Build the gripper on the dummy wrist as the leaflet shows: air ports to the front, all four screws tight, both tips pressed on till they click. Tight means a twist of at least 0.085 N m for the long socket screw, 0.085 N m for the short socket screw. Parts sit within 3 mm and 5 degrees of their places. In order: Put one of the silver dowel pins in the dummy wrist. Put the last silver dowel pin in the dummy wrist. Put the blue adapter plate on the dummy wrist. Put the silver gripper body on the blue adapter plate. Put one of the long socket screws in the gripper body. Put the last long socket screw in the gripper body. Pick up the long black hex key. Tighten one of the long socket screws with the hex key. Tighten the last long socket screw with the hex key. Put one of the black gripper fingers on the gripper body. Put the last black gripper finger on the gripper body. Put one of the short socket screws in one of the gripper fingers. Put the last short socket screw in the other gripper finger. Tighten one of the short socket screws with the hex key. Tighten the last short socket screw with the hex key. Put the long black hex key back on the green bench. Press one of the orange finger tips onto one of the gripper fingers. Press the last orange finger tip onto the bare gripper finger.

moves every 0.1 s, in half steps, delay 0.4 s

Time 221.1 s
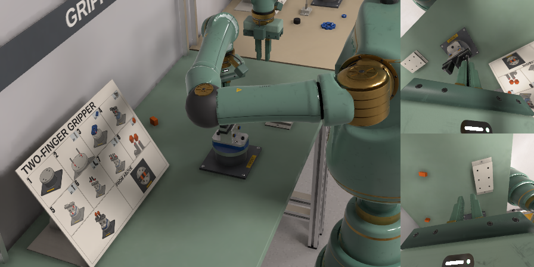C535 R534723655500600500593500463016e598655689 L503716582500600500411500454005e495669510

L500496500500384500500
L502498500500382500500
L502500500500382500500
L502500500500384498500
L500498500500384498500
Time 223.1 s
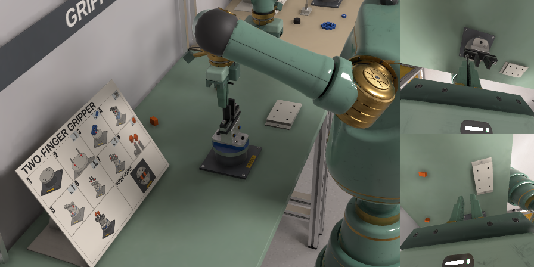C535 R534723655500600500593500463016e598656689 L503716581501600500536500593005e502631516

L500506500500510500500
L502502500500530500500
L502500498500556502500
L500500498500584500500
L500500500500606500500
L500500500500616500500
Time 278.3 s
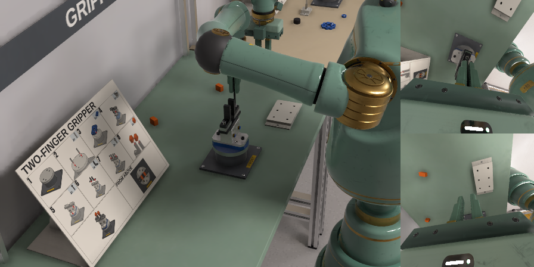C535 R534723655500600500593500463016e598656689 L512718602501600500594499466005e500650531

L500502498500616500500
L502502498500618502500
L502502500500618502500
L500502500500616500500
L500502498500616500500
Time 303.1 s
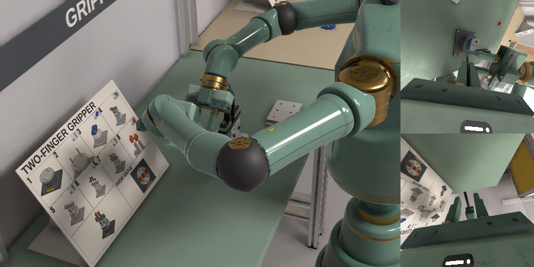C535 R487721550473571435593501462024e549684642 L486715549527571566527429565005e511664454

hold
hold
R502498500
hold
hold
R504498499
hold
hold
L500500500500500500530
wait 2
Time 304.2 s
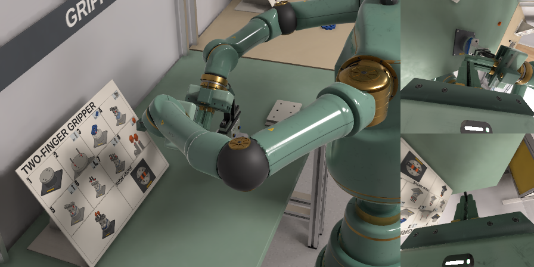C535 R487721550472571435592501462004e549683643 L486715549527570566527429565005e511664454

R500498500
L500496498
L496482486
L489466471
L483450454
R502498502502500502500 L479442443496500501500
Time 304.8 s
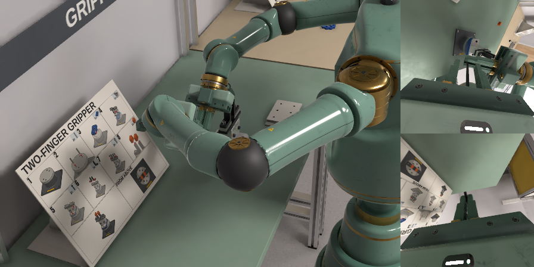C535 R488721550473571435593501462004e549683643 L486715549527570566527429565035e511665454

R506496515513492504500 L479462443473500510500
R509492533525482506500 L482490450448500520500
R514488550537472506500 L487516466435500524500
R518484566546462507500 L490528477433500527500e464462544
R522480577554452506500e497450505 L491528483441500525500e467462548
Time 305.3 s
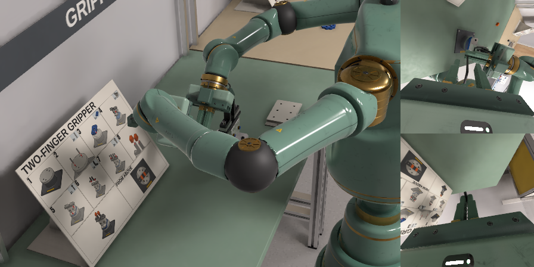C535 R488721550472571435593502462004e549683643 L482706540526571565527430566035e515662449

R525476585559446503500e493406491 L494520487452500520500
R523476581556448497500 L496514490466500513500
R520474574550452494500 L499508492477500510500
R519482560539458492500 L499504496489500506500
R514484548529466491500 L500500500
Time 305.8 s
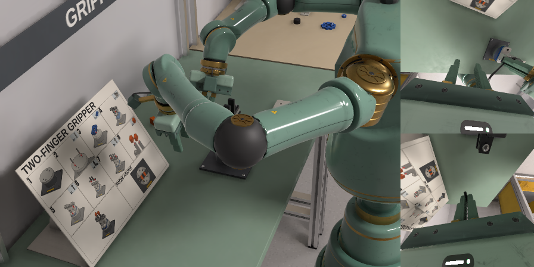C535 R492717564483589458598517495004e547669645 L478709531507598519537479591035e510653457

R510488535521476493500
R508492523515484494500
R504494512508492497500
R503498504
hold
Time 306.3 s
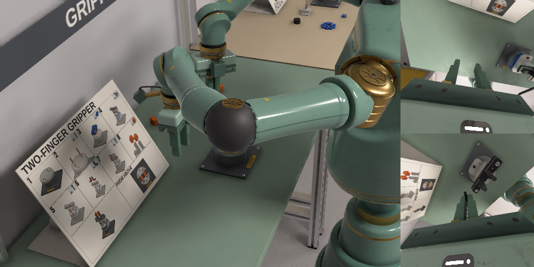C535 R497713583497600493591506542004e546648641 L478711529499600501537499593035e506650462

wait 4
R500500500
hold
hold
hold
B500499503
B500496511
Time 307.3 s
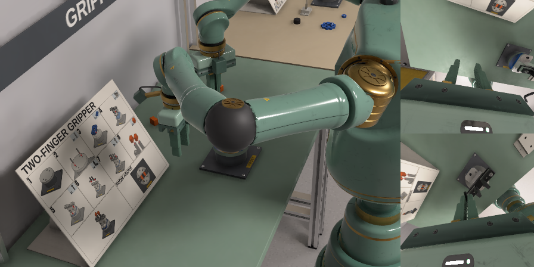C535 R498712586500600500588500548004e547645639 L478711529499600501538499593035e506650462

B501492522
B502488533
B502485544
B503482553
B504478561
B504476568
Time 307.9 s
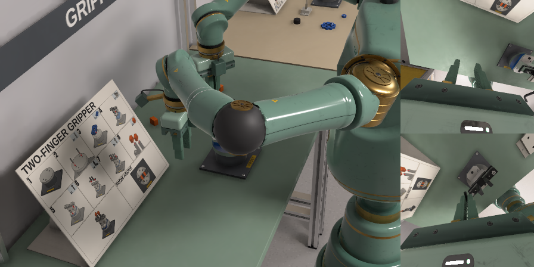C535 R497712583500600500585500553004e544645639 L480711525499600501533499594035e510650460

B504475573
B505473576
B505473577
B505473577
B505474574
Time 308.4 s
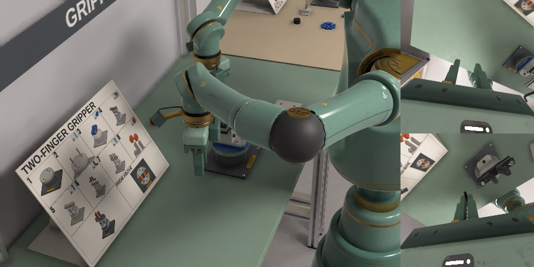C535 R495712569500600500571500570004e529645634 L491711509499600501511499599035e534650453

B504476569
B503478562
B503481555
B503484546
B502487535
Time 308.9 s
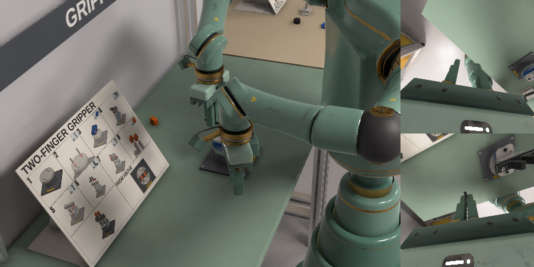C535 R497712551500600500548500588004e512645624 L511711492499600501482499598035e568650451

B501491524
B500496513
hold
hold
R500500500
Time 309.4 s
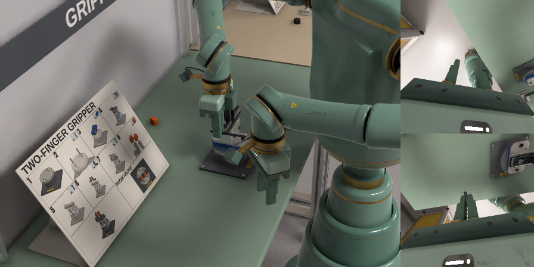C535 R501712541500600500532500595004e502645614 L524711485499600500465499594035e590650455

hold
hold
hold
R502518501
R499540502
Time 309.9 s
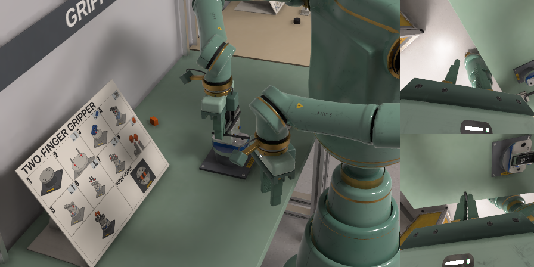C535 R502712540500600500531500595004e501645612 L526711485499600500464499593035e593650456

R499560502
R499576502
R499594504
R499604504
R499608504
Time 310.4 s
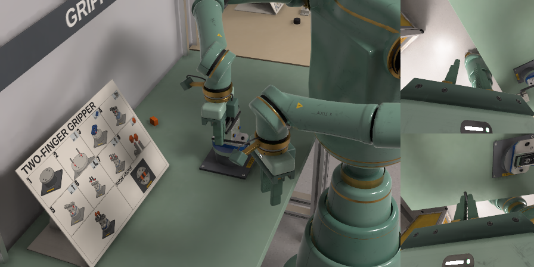C535 R501718540500600500531500595004e500648612 L526711485499600500464499593035e593650456

R498604503
R498594503501500503500
R499582504
R499568504
R501554503
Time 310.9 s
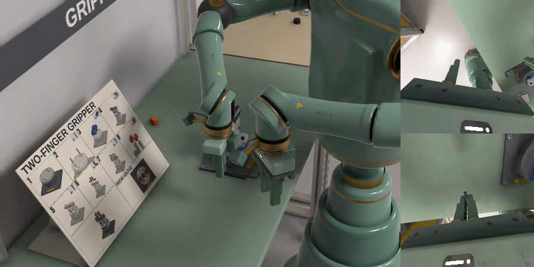C535 R501745541501600500531500595004e500663610 L526711485499600500464499593035e593650456

R499538502
R499526502
hold
R502502501
hold
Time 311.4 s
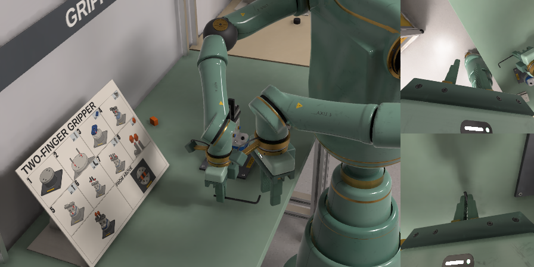C535 R501765541500600500531500595004e503677607 L526711485499600500464499593035e593650456

hold
R500500500
R500504500
R502508501
R502508501
R500508500
R500508500
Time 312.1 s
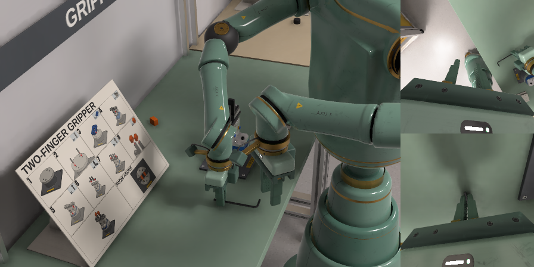C535 R500767541500600500531500595004e503680607 L526711485499600500464499593035e593650456

R502508501
R500500500
hold
hold
hold
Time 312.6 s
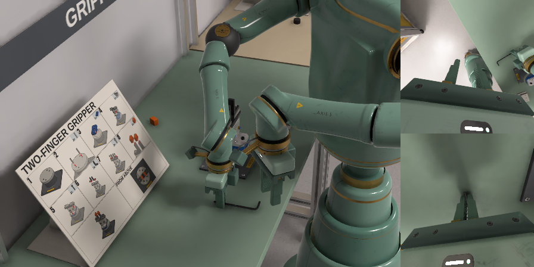C535 R500769541500600500531500595004e504681606 L526711485499600500464499593035e593650456

hold
hold
R502500501500500500518
hold
hold
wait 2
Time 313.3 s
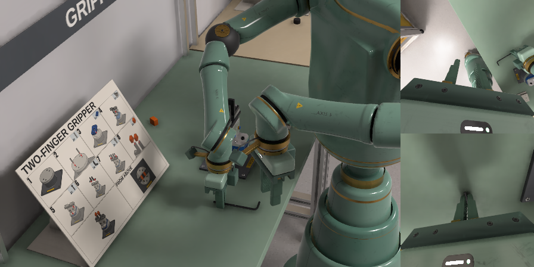C535 R500769541500600500531500595004e504681606 L526711485499600500464499593035e593650456

R500486500
R500466500
R500442500
R500422500500500500522
R493410514501510498500
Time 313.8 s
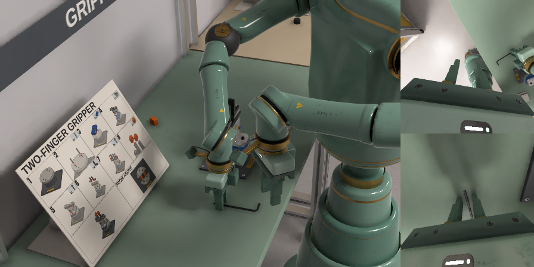C535 R500769541500600500531500595022e504681606 L526711485499600500464499593035e593650456

R480408540501526498500
R465432568500542500500
R453468594500556500500
R447494606501564498500
R444504610501568498500
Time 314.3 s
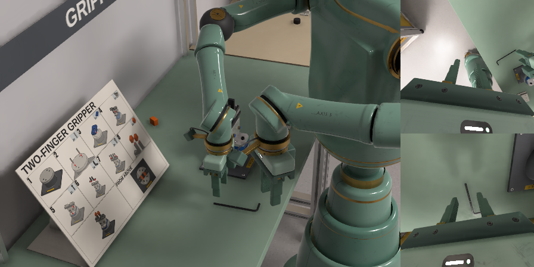C535 R500752542500600500534500594044e500669610 L526711485499600500464499593035e593650456

R444508610500568500500
R447508609500566500500
R447506609501566498500
R446506608501566498500
R446508608502566501500
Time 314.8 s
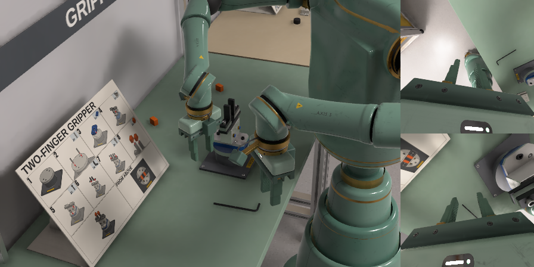C535 R487744567500600500576500565044e493662635 L526711485499600500464499593035e593650456

R446508608502566501500
R447506606500566500500
R447506606500566500500
R447506606502566501500
R447506606502566501500
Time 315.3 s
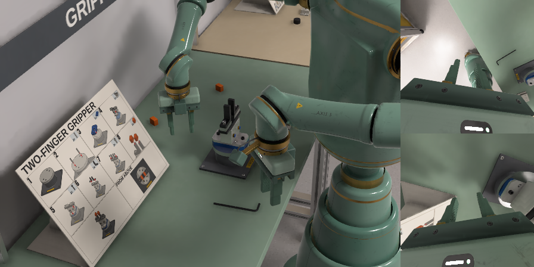C535 R472746596500600500600500507044e494664661 L526711485499600500464499593035e593650456

R450512599502560501500
R456520589503552499500
R465528568500540500500
R477538545502528501500
R489538524502516501500
